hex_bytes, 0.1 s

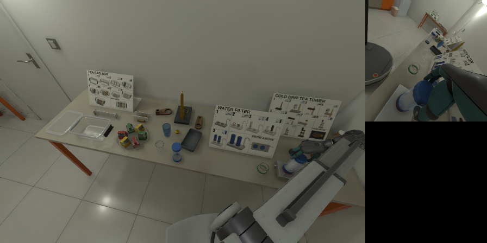R 635 739 402, 1 100 1, -95 1 32, 65, tips 15 8 122, 24 88 123, 6 87 123, -9 31 78, -18 32 70. Base. Head -2 48. Camera 914, 0 74 67, 100 0 0

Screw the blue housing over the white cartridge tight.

7FC8028037F87FE7F14D4800800800800800800800800800800800800800800800800800800800800
